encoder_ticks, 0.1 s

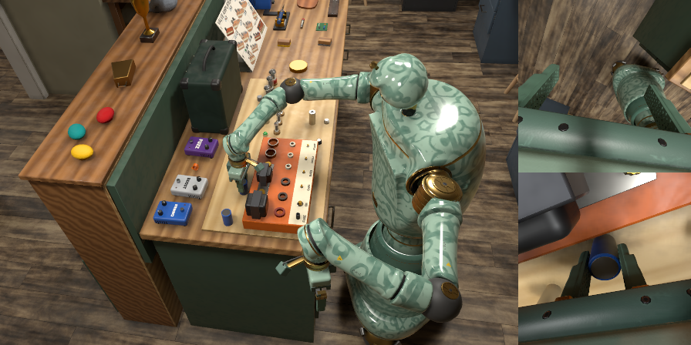R joints 97 21 -98 67 119 -96 98, 608 -142 852, 0 0 -100, 38 92 0, 34. L joints 112 74 -81 108 151 -137 87, 440 400 1043, 0 0 -100, 0 -100 0, 110. Torso joints 256. Base. Camera 555 954 2079, -1 -68 -73, -99 10 -8
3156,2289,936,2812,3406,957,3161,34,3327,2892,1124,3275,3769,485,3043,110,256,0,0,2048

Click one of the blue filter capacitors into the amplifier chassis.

3165,2290,937,2816,3415,948,3166,23,3327,2892,1124,3275,3769,485,3043,110,256,0,0,2048
